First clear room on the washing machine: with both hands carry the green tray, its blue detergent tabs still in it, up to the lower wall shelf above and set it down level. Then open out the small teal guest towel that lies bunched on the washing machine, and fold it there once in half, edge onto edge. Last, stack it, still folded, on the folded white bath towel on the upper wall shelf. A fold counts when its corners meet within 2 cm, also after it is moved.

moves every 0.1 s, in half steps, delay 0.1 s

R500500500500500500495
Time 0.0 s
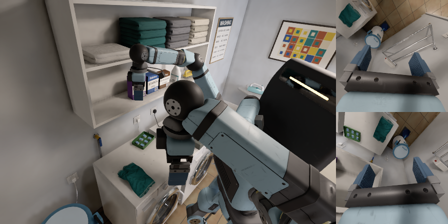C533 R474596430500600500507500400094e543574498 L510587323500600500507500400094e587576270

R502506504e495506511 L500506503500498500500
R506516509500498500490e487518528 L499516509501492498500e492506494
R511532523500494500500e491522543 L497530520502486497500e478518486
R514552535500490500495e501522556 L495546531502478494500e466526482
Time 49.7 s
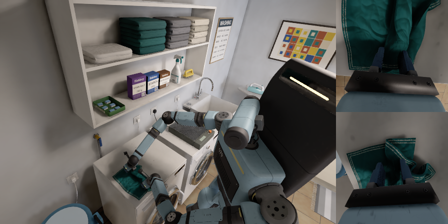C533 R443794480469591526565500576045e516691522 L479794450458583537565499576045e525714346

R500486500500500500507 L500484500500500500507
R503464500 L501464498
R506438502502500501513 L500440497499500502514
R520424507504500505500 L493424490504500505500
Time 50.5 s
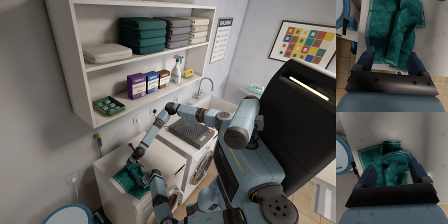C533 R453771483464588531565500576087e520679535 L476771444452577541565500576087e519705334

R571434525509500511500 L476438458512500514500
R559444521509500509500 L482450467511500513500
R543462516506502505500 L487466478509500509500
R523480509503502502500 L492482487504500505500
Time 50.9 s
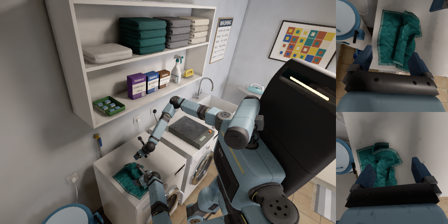C533 R467757488457583536565500576088e529671547 L471759436445568548565500576088e517701320

R508494503502500501500
hold
R500502500
hold
hold
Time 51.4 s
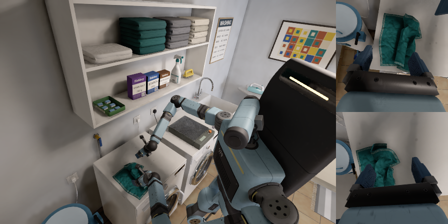C533 R469756489456582537565500576088e531670549 L470758435443567548565500576088e518701318

R501512506500500497500 L489510502
R503528512499500494500 L473524503499500504500
R505548524500500490500 L456542503497500508500
R506562532501502486500 L442558505496500509500
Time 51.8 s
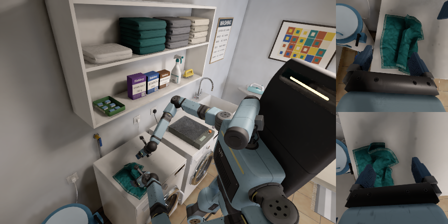C533 R469760491459583537565498576088e531671549 L466761435442566548565502576088e518702320

R508572536500502483500 L432566505496500509500
R508574536499500484500 L430568504496500509500
R510574534499500484500e496518492 L433566503496500512500
R509570529499500484500 L442564505496500509500
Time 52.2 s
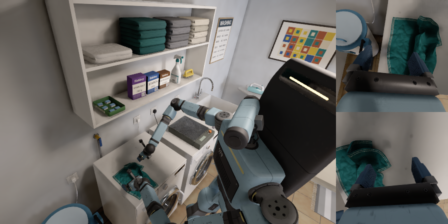C533 R471776499470588537565490575088e531676548 L451775436437563546565509576088e519707330

R506564519500500490500 L459560502498500506500
R503558512499502494500 L476556502499500504500
R502554507500500497500 L490554500
R500546500 L497548500
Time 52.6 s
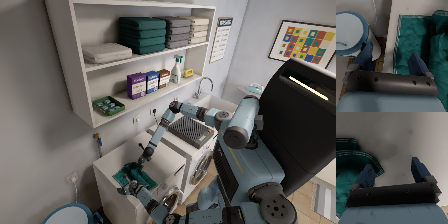C533 R472790503476590537565486575088e530682545 L443789437435561545565513575088e524713342

R500534500 L501536498
R500522500 L500522500
R500510500
L501506498
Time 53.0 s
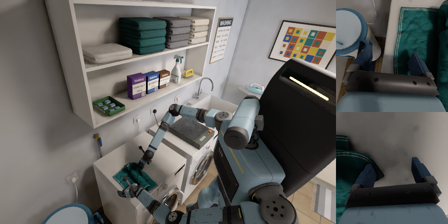C533 R472796503476590537564486575088e529686543 L443795437435561545565513575088e527717348

hold
R500504500 L500506500497500500500
hold
R500504503
R501504516501498498500
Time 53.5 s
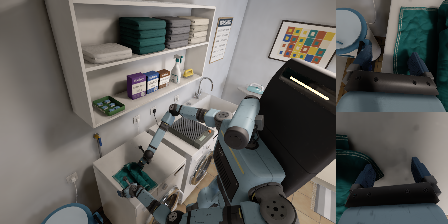C533 R472796503476590537564487575088e529686543 L444795437435561545564513575088e527717348

R502504531501494498500
R503504547501490498500
R503506557501486498500
R504506562503486500500e523482527
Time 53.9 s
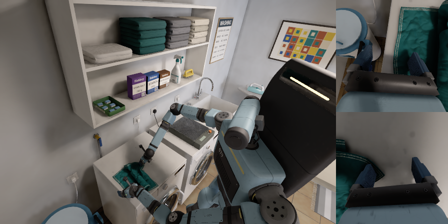C533 R473796508474590535561487578088e532685546 L444795437435561545564513575088e527717348

R506504566503488500500
R510506571501488498500
R515506578501488498500
R520506584503488500500
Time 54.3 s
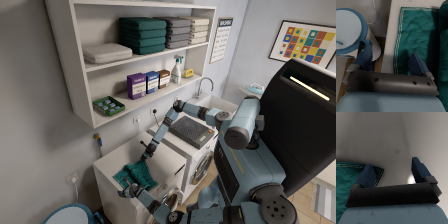C533 R474797522470590532553487584088e538681552 L444795437435561545564513575088e528717348

R521506587503488500500
R519504586502488497500
R519506586502488497500
R520506584503488500500
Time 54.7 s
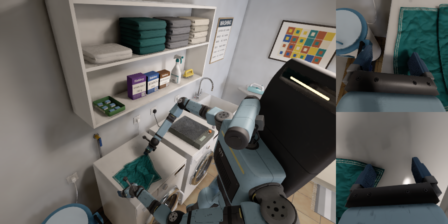C533 R478797539467590529545487589088e547678560 L444795437435561545564513575088e528717348

R521504583503490500500e541494525
R524506575503494500500e541498522
R528506567501496498500e531492518
R528506563502496497500e527490514
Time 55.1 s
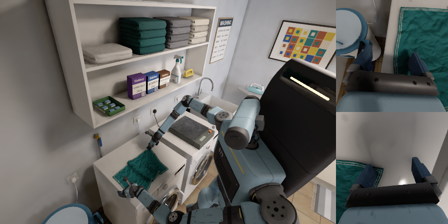C533 R482797556465590527538487592088e556676565 L444795437435561545564513575087e527717348

R525506561504496498500e523492512
R525506551503496500500
R520502540
R511486525
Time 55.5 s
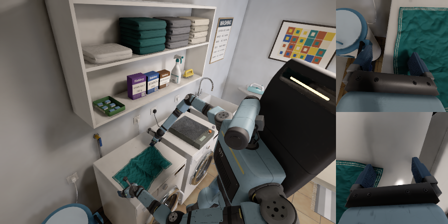C533 R488797567464590526535487593088e561674568 L444795437435561545564513575087e527717348

R501466508
R500442490500502500500
R502426474499504502500
R507430453500508503500
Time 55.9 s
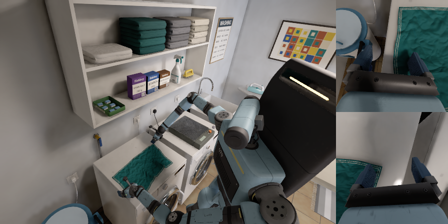C533 R490789569465590526535487593088e567670571 L443795437435561545565513575087e527717348

R510440433499512504503
R510446423496512505500
R509448420496512505500
R509448420496514505500
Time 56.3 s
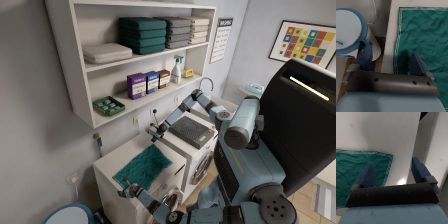C533 R492774556464589528543489590090e575665574 L443795437435561545564513575087e527717348

R511448421496514505500
R511448421496512505500
R509446420496512505500
R509448420496514505500e481494496
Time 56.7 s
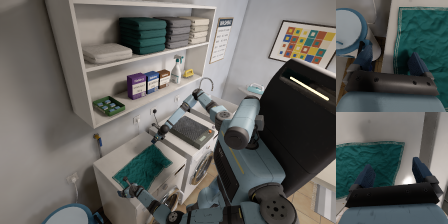C533 R494762538463588530552493585091e576664574 L444795437435561545564513575087e527717348

R509448420498514506503e475494494
R509448420498512506500e470494493
R510452425496512505500e470500490
R507460440498510503500e473500493
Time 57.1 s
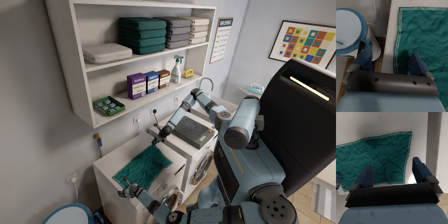C533 R497750520462587532561497580091e571663573 L444795437435561545564513575087e527717348

R505474459499506502500
R501488481499504502500
hold
hold
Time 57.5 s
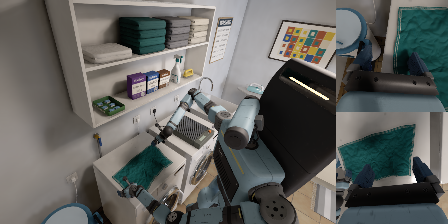C533 R498743510462586533565500576094e567663572 L444795437435561545564513575087e527717348

hold
R498502499
R506514502500500497500
R524534508501500496500
R542556514502500494500
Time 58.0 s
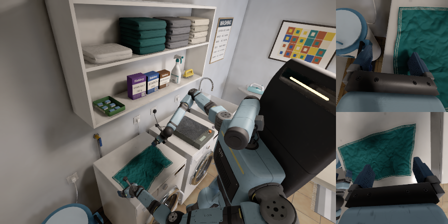C533 R498745510462587533565500576094e566664572 L444795437435561545564513575087e527717348

R555574516503500492500
R561582515503500492496
R564584514501500491500
R563584516501500491500
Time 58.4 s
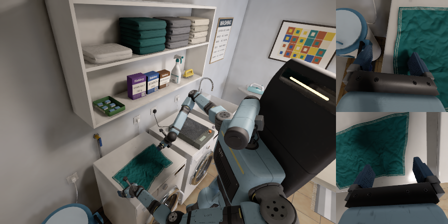C533 R510760513467588535565495576090e568667572 L444795437435561545564513575087e527717348

R564584517501500491500e490520493
R563584516503500490500
R560582517504500491500
R548578513502500494497e494538491
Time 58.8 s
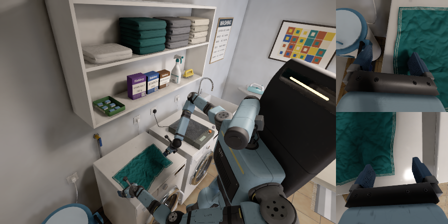C533 R524778517473589536565489576090e566672571 L444795437435561545564513575087e527717348

R527568507501500496497e489540487
R512556507500500497497
R509544509
R520530517 L498506499
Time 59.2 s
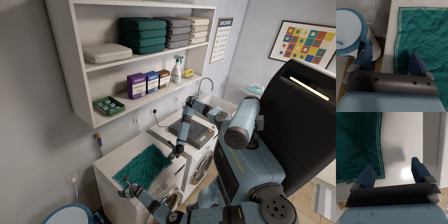C533 R532793519476590537564486575087e564680568 L444795437435561545564513575087e527717348

R532512528
R542504538
R541506542
R540496540
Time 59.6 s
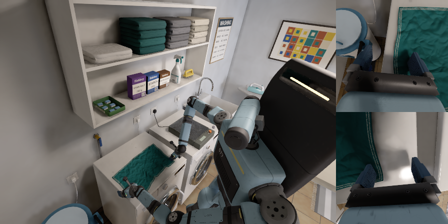C533 R538797524475590536564487576087e568679570 L443795437435561545564513575088e527717348

R535480533
R522462521
R507446510
R500442503 L498498499
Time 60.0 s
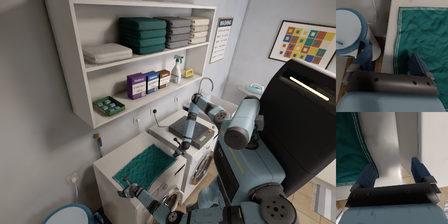C533 R545792531476590536564487576087e577673574 L443795437435561545565513575088e527717348

R500446500 L498482499
R494442498 L502460501
R488426496 L509440504
R471426489500500503503 L527438510500500497500
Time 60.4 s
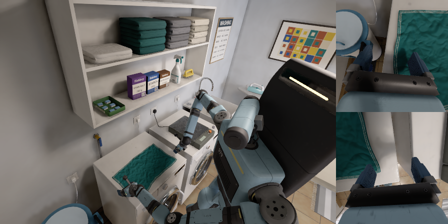C533 R545779531476590537564486575087e587666576 L443791437435561545564514575088e525715345

R442444477501500506500 L554448517499500494500
R420462471500500507500 L572460528500500493503
R406470469501500508500 L579468531500500493500
R404472469501500508500 L584470531500500493500e503504482
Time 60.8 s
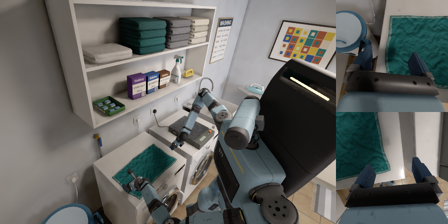C533 R533766527473589537565488576090e588664577 L454779441437563545565512575088e521710336

R406472466500500507500 L585468533500500493500e504506491
R406472466500500507500e433510483 L586466531499500492500e502504497
R406472466501500508500 L585468530499500492500e500502500
R403472466500498510500 L584470531500500493500
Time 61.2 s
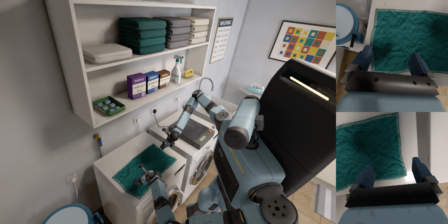C533 R512760520468587537565492575090e574667574 L473771447440567544565508575091e522710334

R405472467500498507500 L585468533500500493500
R408472467500500507503 L585466533500500490500
R406472466500500510500 L585468533500500490500
R406472466501500508504e435502467 L586468531500500493503
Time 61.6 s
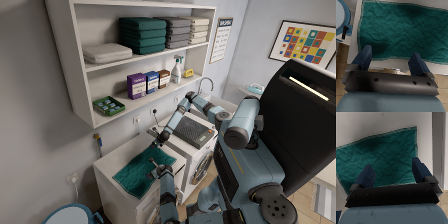C533 R491753512463585537565495576090e560670568 L492764454444570544565504576091e522711336

R408472467501500508500e434496464 L585468530500498493500
R417474471500498507500 L574472527500500493500
R439480478499498504500 L556480521499500494500
R463488486499500504500 L533488512
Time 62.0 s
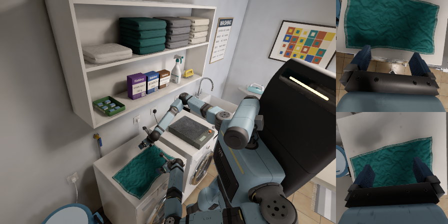C533 R471747506458583537565499576094e547670561 L511757460448573544565500576094e523712341

L514494505
R497500500 L502500501
hold
hold
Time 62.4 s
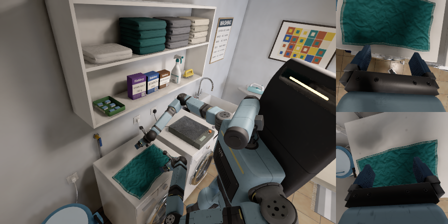C533 R466746504456582537565500576094e544670559 L515755462449574544565500576094e524712343

hold
R496518502498500499500 L495514504502500501500
R491538506498500496500 L487528511503500502500
R483564510496500495500 L479548519504502505500
R476586512493500492500 L474566526505502506500
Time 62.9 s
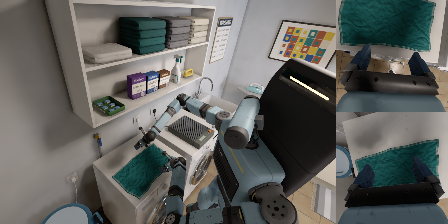C533 R465750504458583536565500576094e543671559 L514758463448573544565500576094e524714344

R475598514491500491500 L470574528507500508500
R474600516491500491500e474536471 L470576528507500508500
R474598516491500491500e471532469 L470576528509502509500
R473596513493498492500 L472574529509502509500
